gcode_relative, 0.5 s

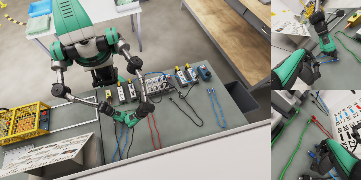R 610 111 18, 25 -8 -97, 33 95 0, 11, tips 17 28 106, 17 65 108, 6 44 74, -10 40 66, -21 39 60. L 679 185 150, 14 0 -99, 4 100 0, 3, tips 18 -34 106, 19 -58 107, 7 -45 63, -10 -43 56, -22 -42 51. Base. Camera 888 234 992, -46 3 -89, 25 96 -9

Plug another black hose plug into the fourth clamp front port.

T1 G91 G1 X-0.8 Y-0.5 Z-12.5 A0.3 B0.3 C0.7 S11.7
T2 G91 G1 X0.0 Y0.0 Z0.0 A0.0 B0.0 C0.0 S0.0
